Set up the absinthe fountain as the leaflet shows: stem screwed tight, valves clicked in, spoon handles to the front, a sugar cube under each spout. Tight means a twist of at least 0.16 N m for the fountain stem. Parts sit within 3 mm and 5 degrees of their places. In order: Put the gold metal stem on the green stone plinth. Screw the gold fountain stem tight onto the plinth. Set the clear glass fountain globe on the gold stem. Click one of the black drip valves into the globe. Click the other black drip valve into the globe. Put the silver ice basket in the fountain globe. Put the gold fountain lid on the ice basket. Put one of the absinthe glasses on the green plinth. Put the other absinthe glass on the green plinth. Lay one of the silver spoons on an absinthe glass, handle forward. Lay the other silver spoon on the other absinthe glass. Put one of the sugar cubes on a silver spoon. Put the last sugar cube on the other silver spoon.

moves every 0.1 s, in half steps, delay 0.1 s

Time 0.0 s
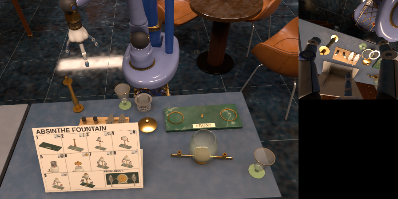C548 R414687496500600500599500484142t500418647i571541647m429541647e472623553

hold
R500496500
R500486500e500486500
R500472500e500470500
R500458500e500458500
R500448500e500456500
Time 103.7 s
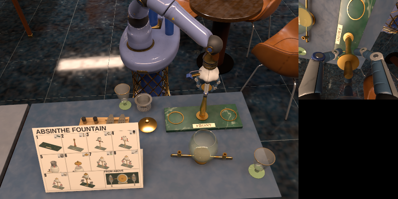C548 R558714454500600500513500599034t500475647i521512646m478513647e496616494

R500500500500400500500
R500500500500436500500
hold
hold
Rt500503500i498499500m503498500
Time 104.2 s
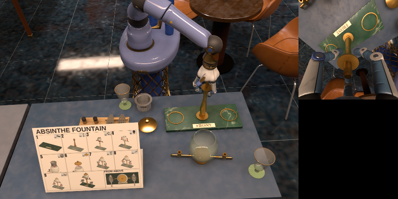C548 R558713454500600500457500590034t500475647i521512646m478513647e492619491

R500500500500500500500t500505500i496498500m505497500
Rt500505500
Rt500505500i496498500m505497500
Rt500505500i496497500m505497500
Rt500501500i496497500m505497500
Ri496497500m501499499
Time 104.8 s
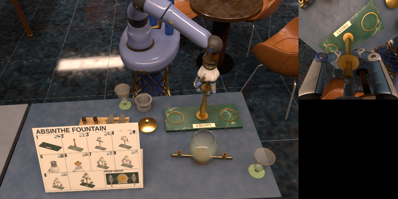C548 R558714454500600500456500590021t500482647i516509647m485509647e492620491

Rt500499499i496498500
Rt500504499i498499499m505497498
Rt500508497i494497496m510495496
Rt500509497i492496495m512494495
Rm511494495
hold
Rt500506498
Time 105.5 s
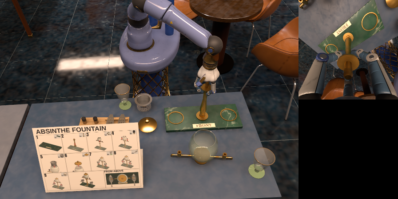C548 R558714454500600501456500590016t500483646i514508646m486508647e492620490

hold
R498498501498506501500
R498498501498538501500
R498498501499574498500
R500498500499592498500t500507497i490496495m511493494
R500498500500594500500t500508496i489495494m512492493
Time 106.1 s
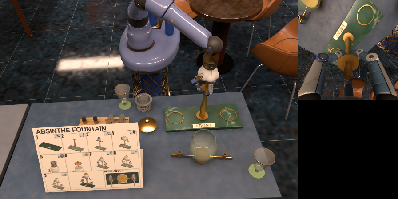C548 R558714454501600500500500600016t500483646i514508646m486509647e494617493

R500498500498594501500t500509496i488494494m513491493
R498498501498594501500
R498498501500594500500i487494494
R500498500500596500500
R500498500500596500500
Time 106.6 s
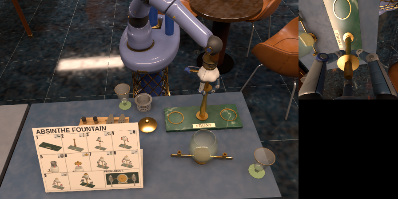C548 R557714454501600500577499564016t500484646i514508646m487509647e499614498

R498498501498594501500
R498498501498594501500
R500498500500592500500
R500498500500594500500t500508497i487495493
R498498501501594502500
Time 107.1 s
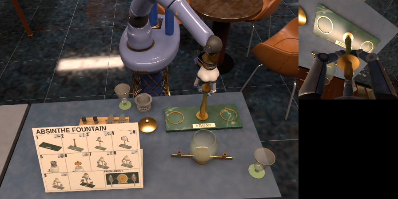C548 R557714454501600499598499482016t500484646i514507646m487509647e504612502

R498498501501594502500
R500498500500594500500
R498498501500594500500
R497500499500594500500
R499500498500594500500
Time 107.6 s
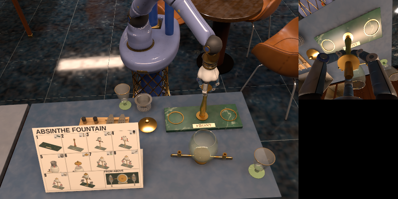C548 R557714454501600499550499413016t500484646i514508646m487509647e509611506

R500498500500594500500
R500498500502594499500i485496493
R498498501502596499500
R497498499502594499500
R499498498500592500500
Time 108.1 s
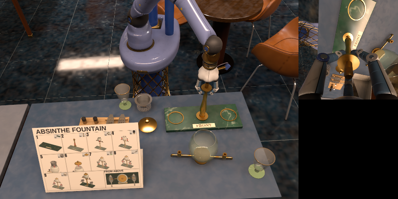C548 R558714454500600499465499406016t500484646i514508646m487509647e514611510

R499498498500594500500
R498498501502594499500
R498498501502596499500
R498498501500594500500
R498498501499594498500
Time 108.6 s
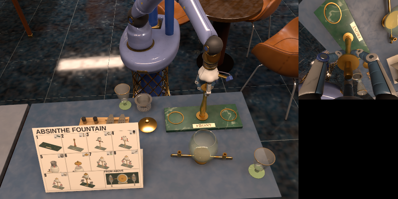C548 R558714454499600500406499466016t500484646i514508646m487508647e519611514

R498498501499594498500
R498498501499594498500
R498498501500586500500
R498498501500556500500
hold
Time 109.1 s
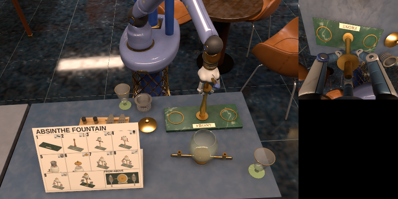C548 R558714454499600500408499540016t500484646i513508646m487508647e524613517

R498498501499504498500
hold
Rt500506497i489497495m509493495
Rt500502499i496499498m503498498
Rt500499500i501500500m499500500
Rt500499500i501501500m499501500
Rt500499500i502501500m499501500
Rt500498500i502502500m498501500
Rt500495500i505503500m494503500
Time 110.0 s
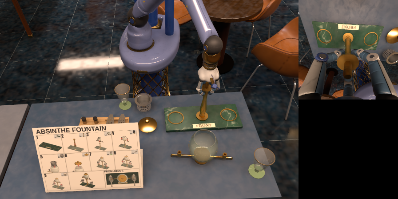C548 R558714454500600500409500541021t500481647i515508646m485509647e523612517

Rt500493499i506504500m494504499
Rt500494499
Rt500498500m497501500
R500500500500492500500m499500500
R500500500500456500500
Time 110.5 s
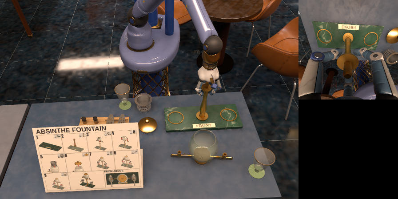C548 R558714454500600499409500541035t500474646i521512646m478513646e523612517

R500500500500416500500t500501500
R498500501500396500500
R500500500500392500500
R500500500500394500500
R500498500500394500500
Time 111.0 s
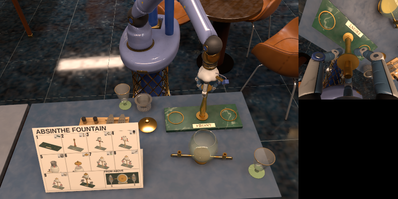C548 R558714454500600499408500462034t500475647i522513646m478512646e518611513

R498498501500392500500
R498500501500392500500
R500500500500392500500
R500500500500392500500
R500500500500392500500
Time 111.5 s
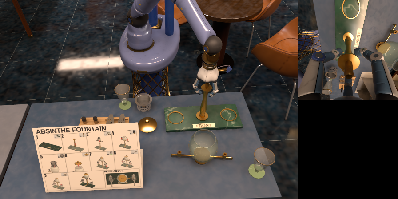C548 R558714454500600499481499402034t500475647i522513646m478512646e512611509

R500500500501392502500
R499500498501394502500
R499500498500394500500
R498500501500394500500
R499500503500392500500
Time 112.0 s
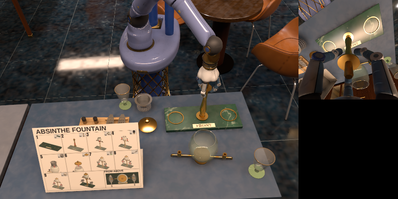C548 R557714454500600499573499431034t500475647i522513646m478512646e507612504

R500500500500392500500
R499500498500394500500
R500500500500394500500
R500500500500392500500
R500502500500392500500
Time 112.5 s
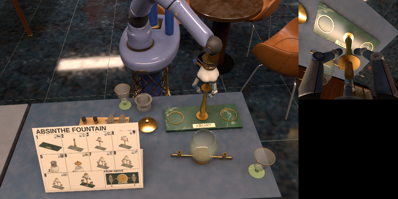C548 R557714454501600500597499524034t500475647i522513646m478512646e501614499

R500502500498392501500
R500500500498394501500
R498500501500392500500
R498500501500392500500
R500500500500392500500
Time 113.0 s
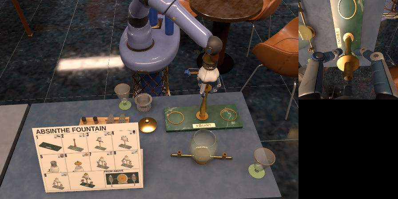C548 R557714454501600500533500595034t500475647i522513646m478512646e495617494

R500500500500392500500
R500500500500400500500
R500500500498438501500
R500500500498476501500
R500498500500496500500
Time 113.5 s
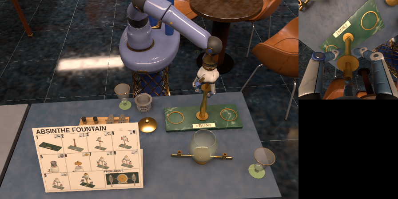C548 R558714454500600500457500590034t500475647i522513646m478512646e492620490

Rt500503500i498499500m502499500
Rt500505500i496498500m504498500
Rt500505500
Rt500505500i496498500m504498500
Rt500505500i496498500m504498500
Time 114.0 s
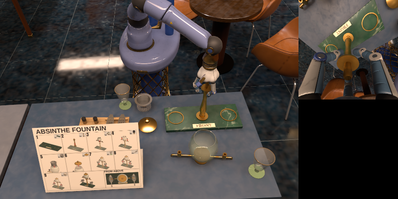C548 R558714454500600500456500590027t500479647i519511646m481511646e492620490

Rt500505500i496498500m504498500
Rt500500499i496498500m504497500
Rt500499500i496497500m500499500
Ri496497500
Rt500506498i495497497m507496497
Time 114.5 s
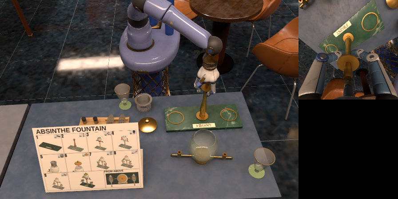C548 R558714454500600500456500590019t500481647i514508647m484509647e492620490

R500500500t500514494i487493492m517491491
Rt500517492i483490489m521488488
Ri483490489
Rt500514493m519488488
Ri483491489
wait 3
R499498503500524500500
R499498503500548500500
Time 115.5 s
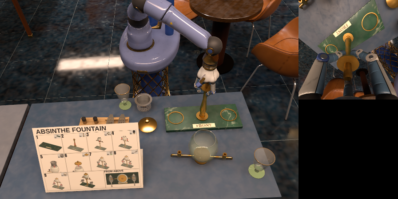C548 R558715454500600500458500591015t500484646i513507646m486509646e492620490

R501498502500564500500
R501498502498572501500i483492490
R498498501498576501500t500515493i481492489m519487488
R498498501499574498500t500517491i479490486m522485485
R498498501499574498500t500519489i477489484m524484483
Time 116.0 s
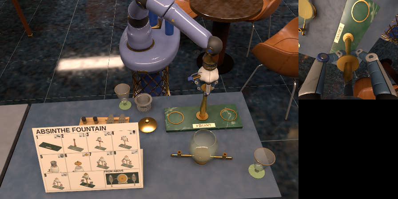C548 R557715454500600500519500598015t500485646i513507646m486509646e495617494

R500498500500576500500t500520489i476488483m525483482
R500498500500576500500t500519489
R500498500500576500500
R500498500500576500500
R500498500500574500500
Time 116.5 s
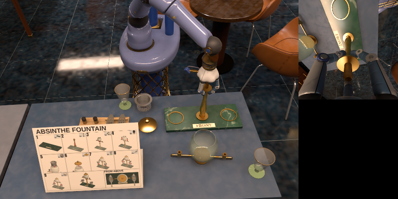C548 R557715454501600500573499568015t500485645i512507645m486509646e499615497

R500498500500572500500
R499498498501568502500
R497498499501562502500
R498498501500556500500
R497496499500552500500i475489484m525482482
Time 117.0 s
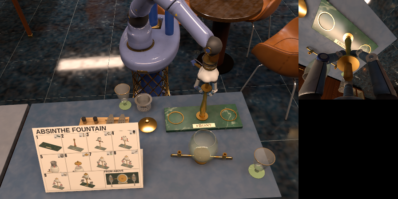C548 R557715454501600500600499506015t500485645i513507645m486509646e503613501

R497496499500548500500
R499498498498540501500
R499498498501532502500
R497498499501528502500
R497498499500528500500
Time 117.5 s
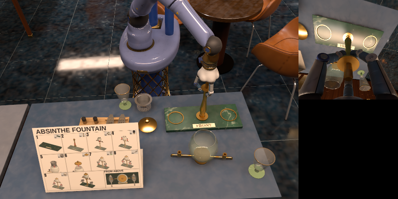C548 R557715454501600500595499468015t500485645i513507646m486509646e505612503

R497498499500530500500
R497496499500530500500
R497498499501528502500t500518490i474490483m524481481
R497498499501528502500
R497496499500528500500
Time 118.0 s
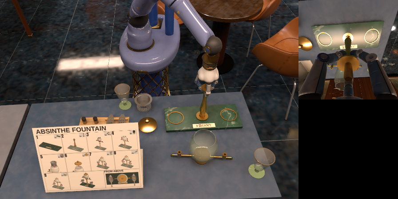C548 R558715454500600499582499443015t500485645i512507646m486509646e507612504

R496496499500528500500
R496496499500528500500
R496496499500528500500
R496496499501528502500
R496496499501528502500
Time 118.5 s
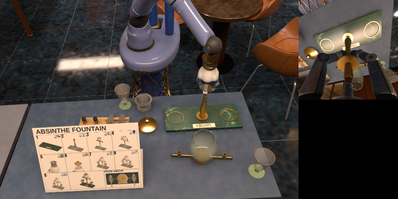C548 R558715455501600499565499424015t500485645i512508646m486509646e508611506

R496496499500530500500
R496496499500530500500
R496496499500528500500
R496496499502528499500
R496496499502528499500
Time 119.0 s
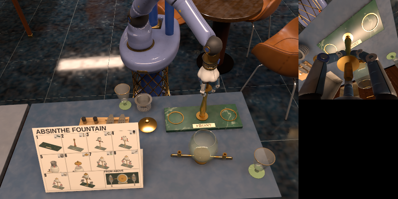C548 R558715454501600499542499409015t500485645i513507646m487509646e510611507

R498496501501528502500
R498496501501522502500
R498496501500514500500i472492482m522480482
R496496501500510500500
R498496501500510500500
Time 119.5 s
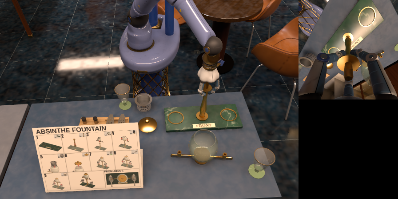C548 R558715454501600499524499403014t500485645i514506646m488510646e511611507

R498496501500510500500
R498496501500510500500
R498498501500496500500i471493482m521479482
hold
hold
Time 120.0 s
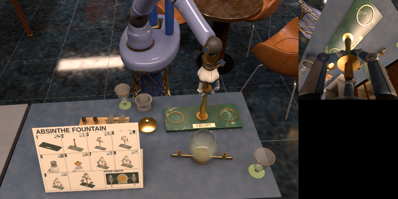C548 R558715454501600499521499402014t500485645i514506646m488509646e511611508

hold
hold
R500498500500504500500i471493482m521478482
R501498502500506500500
R501498502500506500500
R498498501500506500500
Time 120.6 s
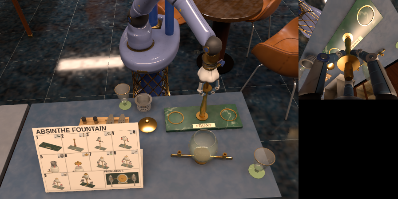C548 R558715454501600499519499402014t500485645i514506646m488509646e511611508

R498498501500506500500i471494482
R498498501500506500500
R498498501503506501500
Ri470495481m521477481
R500498500500504500500
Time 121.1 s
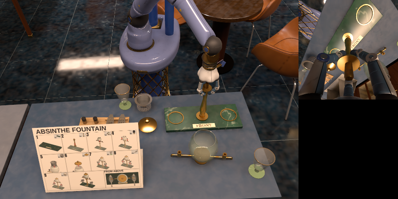C548 R558715454500600499515499401014t500485645i514506646m488509646e511611508

hold
hold
R498498501500504500500
hold
hold
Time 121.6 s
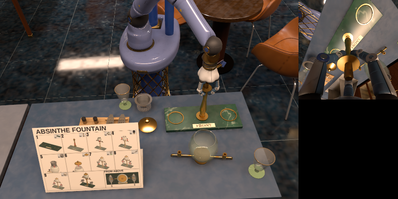C548 R558715454501600499513499401014t500485645i513507646m487509646e511611508

R498498501500504500500
hold
Rm520476481
R498498501500504500500
hold
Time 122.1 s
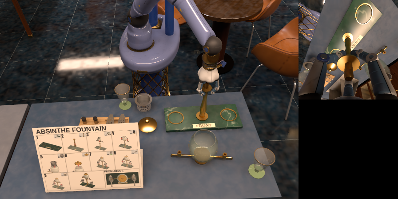C548 R558715454501600499512499401014t500485645i513507646m487509646e511611508

hold
R498498501502504499500
hold
R500500500500498500500
R500500500498498501500
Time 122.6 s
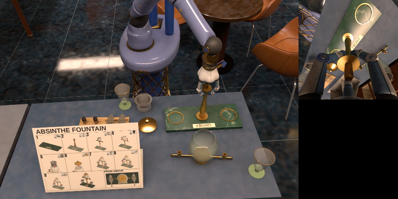C548 R558715454501600499510499400014t500485645i513508646m487507646e511611508

R498498501
Rt501518491m521479482
hold
Rt500513494i479494488m517486488
Rt500504498i493499497m505495497
Rt500499500i501500500m499500500
Rt500499500i501501500
R500500500t500498500m498500500
Rt500498500i501501500m498501500
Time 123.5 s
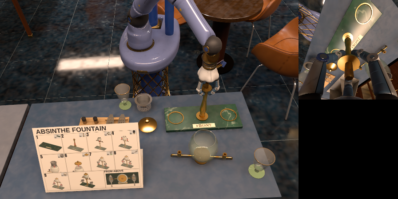C548 R558715454501600498511498401019t500483646i515509646m485508646e511611508

Rt500493500i505503500m494503500
Rt500488500i512507500m490506500
Rt500483500i515508500m486509500
Rt500482500i516509500m484510500
Ri512506500
